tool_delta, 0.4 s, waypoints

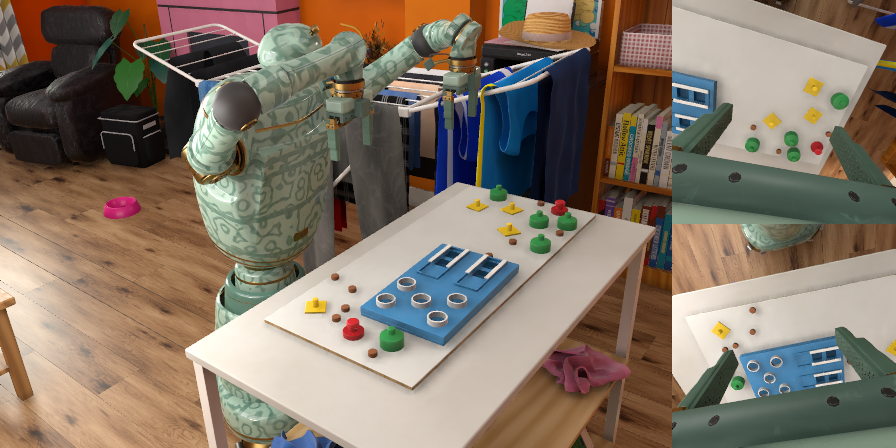R 7 485 1414, 0 100 0, 62 0 79, 110. L 287 495 1623, 0 100 0, 61 0 79, 110. Base. Camera 786, -3 43 90, 100 6 0

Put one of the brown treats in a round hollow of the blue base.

R501501500500500500500 L500501500500500500500 B510483520
